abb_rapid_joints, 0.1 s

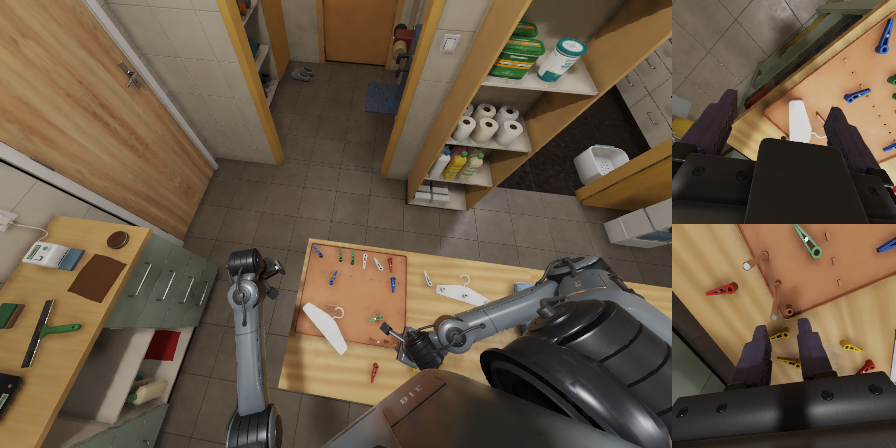R joints -9 57 -76 129 -9 -72 -126, 53 -185 215, 0 0 -100, 60 -80 0, 30. L joints 8 -3 -19 92 -1 -100 21, 453 97 267, 0 0 -100, 0 -100 0, 94. Torso joints 772. Base. Camera 211 -30 1042, 35 -21 -91, -51 -86 0
T_ROB_R: MoveAbsJ [-9.0,57.3,-75.9,129.5,-9.4,-71.8,-125.8], vmax, fine, tool0;
T_ROB_R: g_MoveTo 29.8;
T_ROB_L: MoveAbsJ [7.6,-2.9,-19.4,91.9,-1.5,-100.0,21.0], vmax, fine, tool0;
T_ROB_L: g_MoveTo 94.0;
Set_torso [771.6];
Set_base [0.0,0.0,0.0];

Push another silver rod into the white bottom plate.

T_ROB_R: MoveAbsJ [-8.1,54.9,-76.0,128.9,-12.1,-73.6,-127.6], vmax, fine, tool0;
T_ROB_L: MoveAbsJ [7.5,-3.0,-19.4,91.9,-1.5,-100.0,21.0], vmax, fine, tool0;
Set_base [-0.2,-0.1,0.0];
